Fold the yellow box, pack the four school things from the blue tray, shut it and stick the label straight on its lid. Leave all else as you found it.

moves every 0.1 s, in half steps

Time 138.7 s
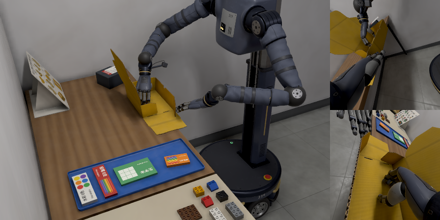C531 R465732650500600500492500400038t515520625i521572625m504574625r488574621l473577609e487671749 L524732606493600506578509438030t555396575i527356596m504347602r484358602l460377585e622691578

Ri500504500m500499500 L430484483490518488500
L426484493487520487500m500501501r498496494
Ri500505500 L426484502487522487500r500501500
L429480515484524486500m499500501r500501500
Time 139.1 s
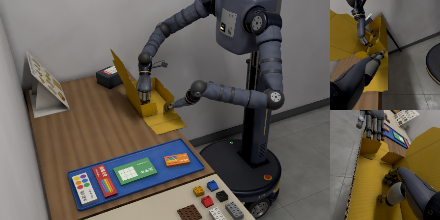C531 R465732650500600500492500400040t515520625i521575625m504574625r488574621l473577609e487671749 L509729604503600497568496427029t555396575i527356596m505348603r483358601l460377585e598692575

L435474528482526487500m499500501r500501500
Rt504497500 L448468541480526487500m499499499r499495494
Ri500501501 L460466552479528485500i500501500m500498498
L476474558484528489500
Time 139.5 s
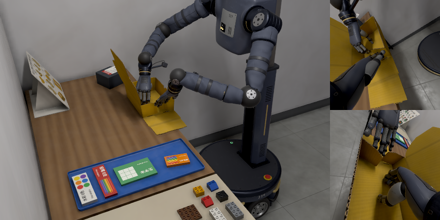C531 R465732650500600500492500400040t515519625i521575625m504574625r488574621l473577609e487671749 L498722611512597481550477416028t555396575i526357598m504348603r482358602l460377585e574688578

Rt504497500 L489486557490526495500
L501494539494518499500r500501500
Rt502498500m500501500 L506498520i502497495
Rt501498500 L507500507502502499500i502496495
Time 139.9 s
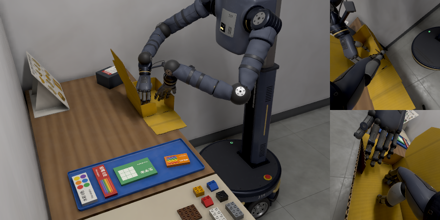C531 R465732650500600499492499400041t517518624i521575626m504574625r488574621l473577609e487672750 L497720619511596474538472412028t555396575i526360601m504346602r483360604l460377585e568688581

Rt500499500i499500500 L502502503i502496494r500495494
Li502496494
Rt499500500 Li502496493
Ri501500500 L498494497i502496493
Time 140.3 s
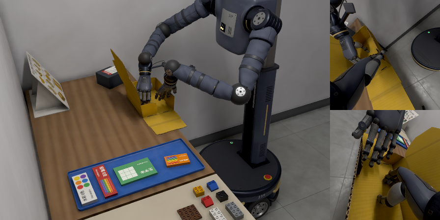C531 R465732650500600499492499400042t517518624i520575626m504574625r488574621l473577609e487672750 L497720620511596474538472412028t555396575i526358600m504346602r483359602l460377585e568688581

Rt499503500i501498500m500499500 L490462478500494500500i502495492
Rt499507499i501495499m500498499 L490434462502484503500i502495491e496484483
Rt499512498i500493499m500497499 L521454458514472510500i501495491
L559494462524462518500i500497495
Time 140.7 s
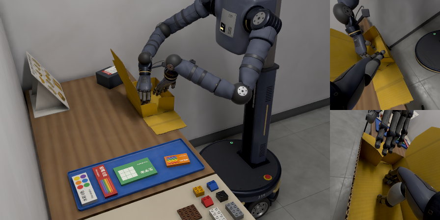C531 R465732650500600499492499400039t517519624i521575625m504573625r488574621l473577609e487672750 L498711614510597480549477416030t555396575i528355595m504346602r483358602l460377585e571687578

L583520466527456523500i499499499
Rt500503500i500495500 L590530471528456525500i499500500
Rt499491502i501502501m500503501 L592536472528456525500e693496490
Rt499490502 L586540476525456524500e691456483
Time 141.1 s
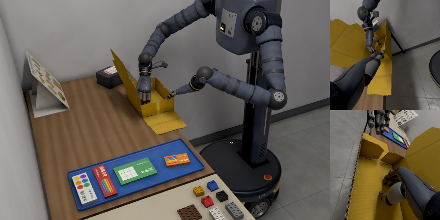C531 R465732650500600499492499400031t516527623i521573625m504573625r488574621l473577609e487672750 L518717607492600503578508438031t555396575i527354594m504346602r483358602l460377585e619687573

Ri501503501 L569548482523458528500i500502502e669444497
Rt499492501 L552554488519458533500e643468534
Rt499492501 L539562494514458536500i500502502e620498573
Rt499492501 L531568497509458537500e599512591
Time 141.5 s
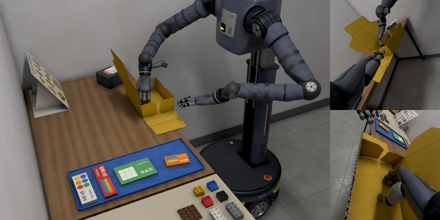C531 R465732650500600499491499400036t515523624i521574625m504574625r488574621l473577609e487672750 L528727606469594510587533464029t555396575i527356596m504346602r483358602l460377585e641683580

Rt500492501 L528574496509458537500e573508584
Rt500492501 L527578497509460537500
Rt500492501i501502500 L524582497510462534500
L517586496507466529500
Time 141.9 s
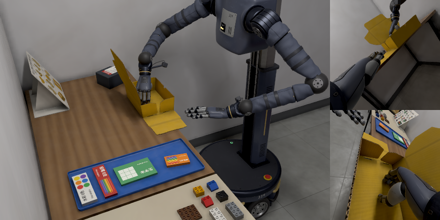C531 R465732650500600499492499400039t515521624i521574625m504575625r488574621l473577609e487672749 L533743605442582503581558493029t555396575i527357597m504346602r483358602l460377585e650683590

Rt500492501 L502596496504478517500
L492600498
L490564499
L496522500
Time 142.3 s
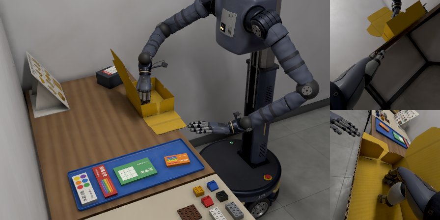C531 R465732650500600500492500400039t515520624i522574625m504574625r488574621l473577609e487671749 L532761604436577499577564502029t555396575i527357597m504346602r483358602l460377585e642690591

Ri500502501
L500500500500500500500
Rt499492501
hold
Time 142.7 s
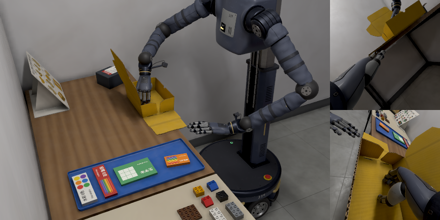C531 R465732650500600500492500400041t515519625i521574626m504574625r488574621l473577609e487671749 L532761604436577499577564502029t555396575i527357597m504346602r483358602l460377585e642690591

hold
Rt500494500i500503500
R502514506 L490500495
R502506506 L471500488
R499498510 L458498482
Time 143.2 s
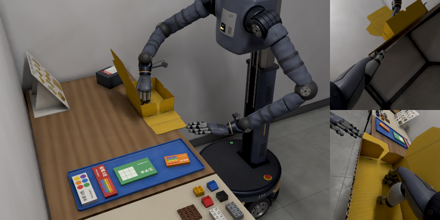C531 R465732650500600500492500400046t515515625i521576625m504575625r488574621l473577609e487671749 L530761603436577499577564502029t555396575i527357597m504346602r483358602l460377585e640691590

R499492513500504500500t500501500 L455496481
R498490523500510500500t500505500i500499500 L467498486
R496492538500516500500t500506500i500498500 L484498494
R496500538500514500500
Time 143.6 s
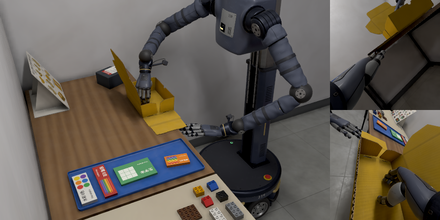C531 R465730655500600500485500401044t515517625i521576626m504575625r488574621l473577609e488670755 L523761600436577499577564502029t555396575i527357597m504346602r483358602l460377585e636693589

R498510527500510500500i500498500
R499516513
R500518504
R501518502
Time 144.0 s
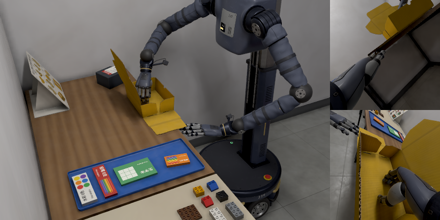C531 R464732659500600500480500402041t515518625i521574626m504575625r488574621l473577609e489671758 L523760600436577499577564502029t555396575i527357597m504346602r483358602l460377585e636693590

R501518502502500499500
hold
Rt500502500
Ri500501500
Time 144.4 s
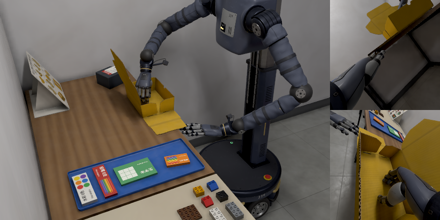C531 R464732659500600500480500402041t515518625i521574625m504574625r488574621l473577609e489671758 L523760600436577499577564502029t555396575i527357597m504346602r483358602l460377585e636693590

Rt501503499 L497482495499504498500
L491450489500508493500
L482428487500512488500
Rt501504499 L473420491499516487500
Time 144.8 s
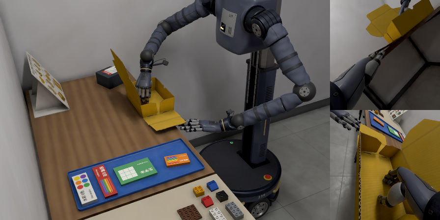C531 R464732659500600500480500402041t515518624i521574625m504574625r488574621l473577609e489671758 L521751598440580502580560497029t555396575i527357597m504347602r483358602l460377585e638690587

Rt501504500 L465420497499518487500
L461420501499518487500
Ri500502501 L458424513499518487500e477518505
L456432521499518487500i500498498e463524505
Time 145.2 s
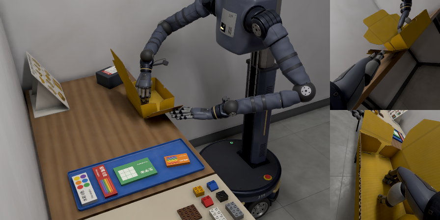C531 R464732659500600500480500402040t515519624i521574625m504574625r488574621l473577609e489671758 L514734599449586508584552485029t555396575i526358598m504346602r483358602l460377585e636691586

L453440530498518489500
Rt500503500 L448444538499516491500
L444452546499516491500
L440462550497518492500i501499498
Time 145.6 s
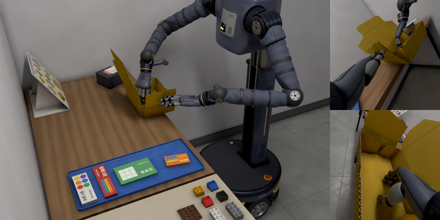C531 R464732659500600499480499402039t515520624i521574625m504574625r488574621l473577609e489671758 L503722607457589513585545474029t555396575i526357597m504346602r483358602l460377585e623696585

Ri500503500 L452474540498514494500
L476488518i502499499
L493500504499502498500
Rt500502501m500499501
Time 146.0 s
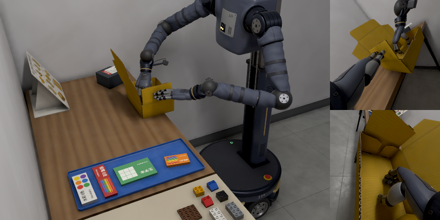C531 R464732659500600500480500402039t515520624i521574625m504575625r488574621l473577609e489671758 L497719612460591515585542468030t555396575i527356596m504346602r483358602l460377585e613698585

L497502499500500500500
hold
Ri500499500
Rt500502500 L496502498
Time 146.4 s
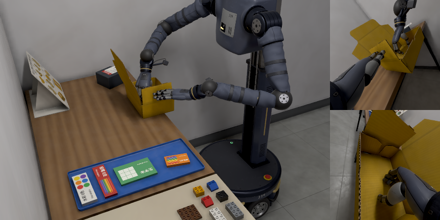C531 R464732659500600500480500402040t515520625i521576625m504574626r488574621l473577609e489671758 L497719612460591515585542468030t555396575i527356596m504346602r483358602l460377585e613698585

Ri500498500
L497502499
Rt500501499
hold
Rm500501500 Li499500501r499496495
Lt514509503i498502503m500501501
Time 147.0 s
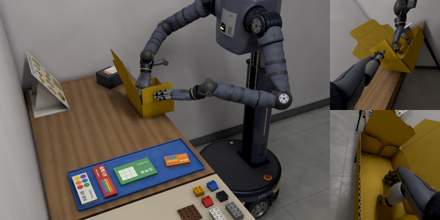C531 R464732658500600500480500402040t515519624i521574625m504574625r488574621l473577609e489671758 L497719612460591515585542468030t555396575i527355596m504346602r483358601l460377585e613698585

Lt530537517i497506506m500505503r500499498l501500500
Rt500502500 Lt523571533i496511509m500515506r503506504l503499499
L497502499t490598539i496509507m500520505r504510505l506498499
Lt444604521m500513501r504510503l508499500
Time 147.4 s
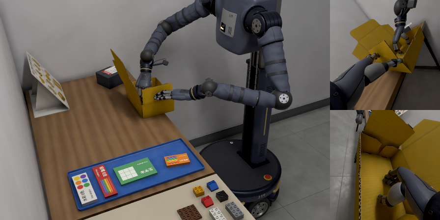C531 R464732659500600500480500402040t515519624i521574625m504574625r488574621l473577609e489671758 L497719612460591515585542468080t581459606i522365605m504361609r485363605l463376584e613698585

Lt439576502i499505503r502505499l506499500
Lt456541491i500505502m500503499r501502498l503499499
Lt480517490i500505502l501499499
Lt492506494i501503500
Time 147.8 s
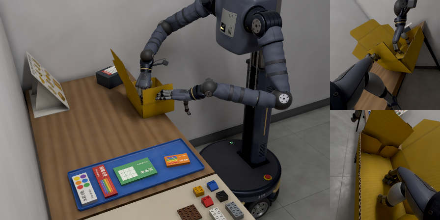C531 R464732659500600500480500402040t515519624i521574625m504574625r488574621l473577609e489671758 L497719612460591515585542468096t520534610i520371607m504369608r487369604l469375584e613698585

Lt495503496i501501500
L485484507501506502500t498493506i501507507m500509508r500508508l503507508
Rm500502500 L460454519503516505500t499488509i501510509m500512510r500512510l503510511
L447444525504524507500i501509508m500512510r500512510l502511511
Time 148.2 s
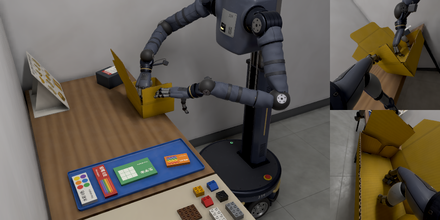C531 R464732659500600500480500402040t515519624i521575625m504574625r488574621l473577609e489671758 L494714614459590518582544464096t515531612i521378613m504376614r487375610l471380590e608697583

L449458523503528505500t500491506i500511508m500513509r500513509l501511510
L459476521503532505500i501509507m500513508r500512508l500511509
L466490522503536505500t500496502i501510506m500513506r500513506l500510507
Rm500500501 L469498522500536504500t500497502i501512505m500513503r500513503l500510506
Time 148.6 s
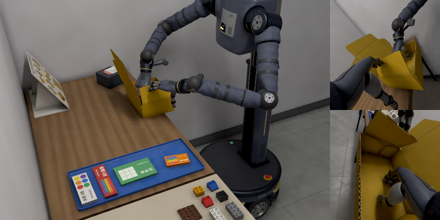C531 R464732659500600500480500402041t515519624i521574625m504575625r488574621l473577609e489671758 L485708619461587529570548447096t515521618i520391623m504392624r487391620l472395602e594693577

L469504522495534503500t500495503i501513503m500512501r500512501l500510505
L469508522487530506500t500493504i501509501m500512500r500513500l500505503
L471510521480526510500t500492504m500505500r500506500l500504502
Rt500502501m499499501 L472512520476522511500t500488504i501504500m499505500r500506500
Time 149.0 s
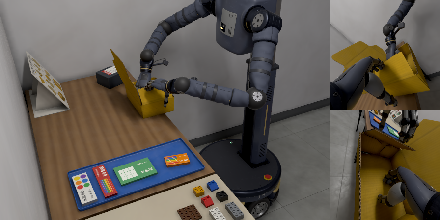C531 R464732658500600500480500402041t515519624i521574625m504575625r488574621l473577609e489671758 L478709624464588530553546429094t515515622i520404625m505406625r487406621l472405607e582692578

L475514516471518511500t500488502i501504500
L477514512470512512500t500490501m500503500
Rt500502500m500499500 L482518509469506515500
L485520507468504516500t500495500
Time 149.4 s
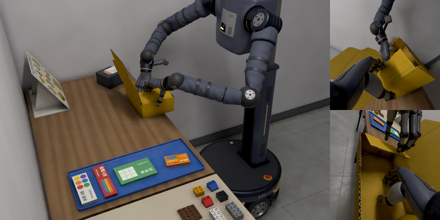C531 R464732658500600500480500402040t515519625i521574625m503575626r488574621l473577609e489671758 L474712626458589515541533415079t515502624i521408625m504408625r487408621l472407608e577690579

L486522504468502516500i500503500m500501500
L488522503466500514500t500489501i500507501m500503500
L492526503465498513500t500483501i500510501m500505500
Rt500502499 L494526502464498511500t499500500i500499500m500499500
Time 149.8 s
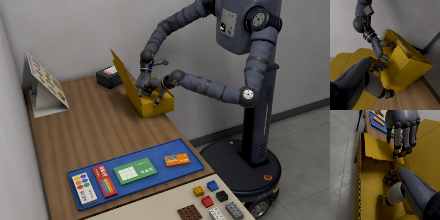C531 R464732658500600500480500402040t515520625i521574625m504575626r488574621l473577609e489671758 L472716626448585493538515409066t515492625i521411626m504411625r487408621l472407608e576691580

L497530499464498511500t500506499
L497524499472498508500
Rm501498500 Li500498500m500499500
Rt501502500 Li501499500
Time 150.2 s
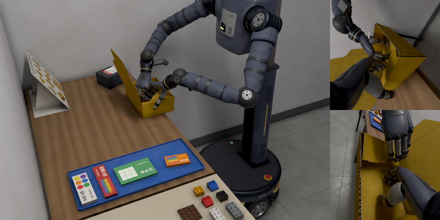C531 R464732658500600500480499402040t515519624i521574625m504575625r488574621l473577609e489671758 L471720626443579476539500408074t515497624i520408625m504409625r487408621l472407608e576692582

hold
Li501500500
Lt500491500i501508500m500508500r500509500l500508501
L496504498t500487500i500512500m500512500r500513500l500511501
Rm500499500 L496506498t500487500i500513500m500512500r500512500l500512501
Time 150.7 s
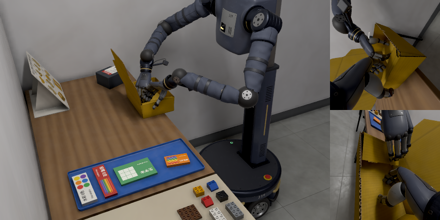C531 R464732659500600500480500402040t515519624i521574625m504574625r488574621l473577609e489671758 L471720626444579476539500408059t515489624i521412625m504417625r487418621l472416609e576692582

L498506497499500498500t500490500i500513500m500511500l500505500
L499506498501500497500t500497500i501500500m500505500r500505500l500506500
Ri499500500 L497506499t500498500m500504500r500504500l500504500
Rm499499500 L497506499501500497500t500502500i500501500m500501500r500504500l500504500
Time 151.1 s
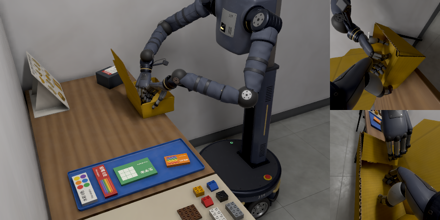C531 R464732658500600500480500402040t515519624i521574625m504574625r488574621l473577609e489671758 L471721626445580477539500408048t515483624i521414625m504425625r487425621l472423609e576692582

L497508499t500495499i500506500m500502499
L497508499501500497500
L497508499t500494500i500506500m500502500r500501500l500501500
Rt501502501 Lt500495500i500506500m500502500r500502500l500502500
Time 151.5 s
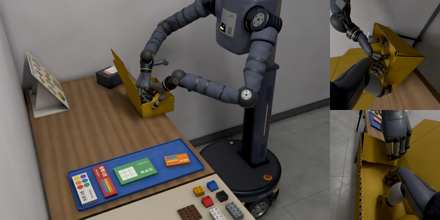C531 R465732658500600500480500402040t515519624i521574625m504574625r488574621l473577609e489671758 L471722626445581477539500408043t515481624i520418625m504426625r487426621l472424609e575692582

L497504499499500498500
Lt501493499i500506500m500503500r500502500l500502500
Rm500501500 Lt501492499i500507500r500502500
Rt501501500 Lt502490499m500503500
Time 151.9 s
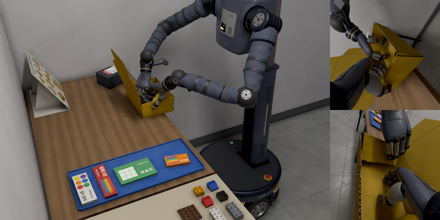C531 R464732659500600500480500402039t515520625i520575625m504574625r488574621l473577609e489671758 L471722626446581477539499408040t515480624i520420626m504428625r487429621l472426609e575692582

Ri500499501 Lt502489498i500507499m500504499r500502500l500502500
Lt502488498i500507499m500504499
Ri501500500 Lt502487497i500508499m500505499r500502500l500502500
Rt501501499 Lt501490499i501505500m500503500l500502500
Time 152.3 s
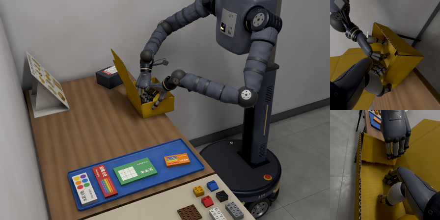C531 R464732659500600500480500402039t515520625i521574626m503574625r488574621l473577609e489671758 L471722625446581477539499408034t515477624i520424625m504431625r487431621l472428609e575692582

Lt501494499i501502500m500501500
Lt501496500i501500500
Rt501501500 L498504504502500499500t501498500i500499500m500499500
Rm501500500 L498508501502500496500t501499500
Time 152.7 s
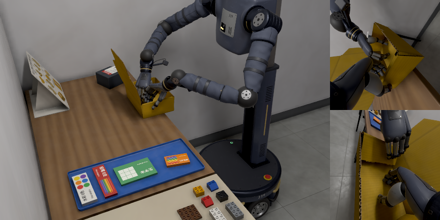C531 R464732659500600500480500402040t515519624i521574625m504574625r488574621l473577609e489671758 L471722625446581477539500408036t515479624i521423625m504431625r487431621l472430609e575692582

Ri500500501 L499512498503500493500t501499500
L501512497504500491500t501499500
L502512496504500491500t501500500i500499500
L503514493504500491500t499500500i501500500
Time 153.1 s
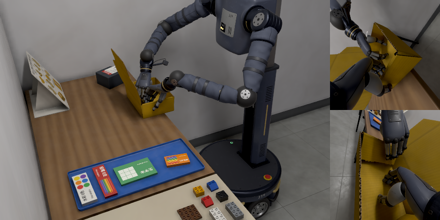C531 R464732659500600499480499402040t515519624i521574626m505574625r488574621l473577609e489671758 L472724625451585479539500408037t516478624i521423625m504429625r487431621l472430609e574691582

L501514494503500493500t499500500
L500514496503500493500t499502500i500503500m500496500r500494500l500494500
Rt500501501i500501500 L500514496504500491500m500495500
R497502499500500500500 L497498499499500503500
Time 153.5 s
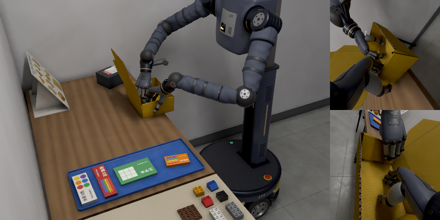C531 R464732659500600499480499402039t515520624i521574626m505574625r488574621l473577609e489671758 L472726624455587481539500408040t515480624i521424625m504425625r487426621l472424609e573691581

L497492502i500503500
R499502498 Lm500501500
Li500504500
hold
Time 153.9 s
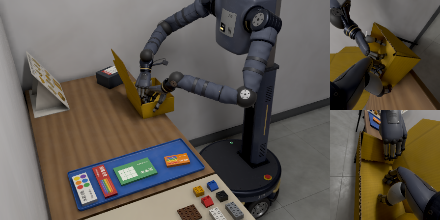C531 R464732659500600499480499402039t516520625i521575626m505574625r488574621l473577609e489671758 L472725625452586480539500408040t515480624i521424626m504426625r487425621l472424609e574691581

Rt499499500i500499500 Li500504500
L499502498501500497500i500504500
Rt499499499 L500506496501500494500
L501510494503500493500
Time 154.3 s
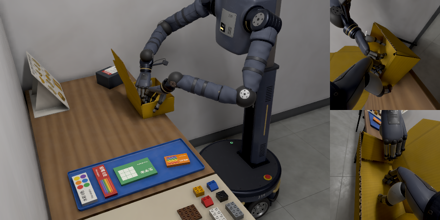C531 R464732658500600499480499402039t515520624i521574626m505574625r488574621l473577609e489671758 L472726624455587481539500408039t515480624i521426626m504426625r487425621l472424609e574691581

Rt499498499 L501510494504500491500
L502510492504500491500i500503499
Rt500499500 L500512493502500492500
L500514493502500489500i501502499
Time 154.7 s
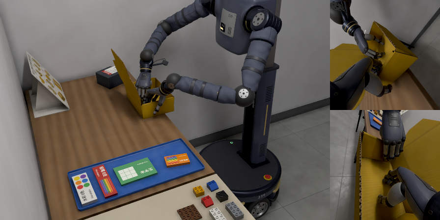C531 R464732658500600499480499402040t515519624i521574626m505574625r488574621l473577609e489671758 L473728623460590483539500408038t515480624i521428625m504426625r487425621l472424609e572690581

Ri500501499 L500512496505500485500i501500500
Rt500501500 L497510495507500481500
L497510495509498480500
L497512495509498480500
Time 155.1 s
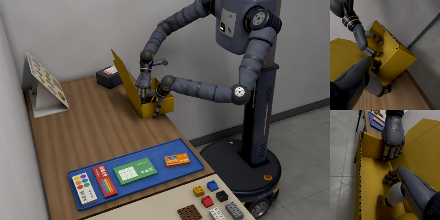C531 R464732659500600499480499402040t515519624i521575625m505574625r488574621l473577609e489671758 L473730622473596488540500408039t515480624i522426625m504426625r487425621l472424609e568689582

Rt500501501i500500501 L497508495505500485500i500501500
hold
L501502497502500499500
Li499501500
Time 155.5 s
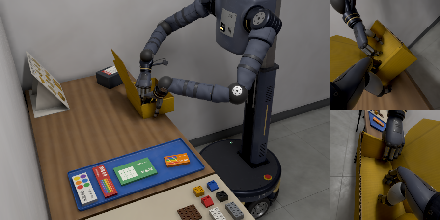C531 R464732659500600499480499402040t515519625i521575626m505574625r488574621l473577609e489671758 L473731622478597491539500408039t515480624i522426625m504426625r487425621l472424609e566688583

L500502500500500500500
Li499501500
Lt500495500i500501500m500505500r500505500l500505500
Rt501500499 Li501500500
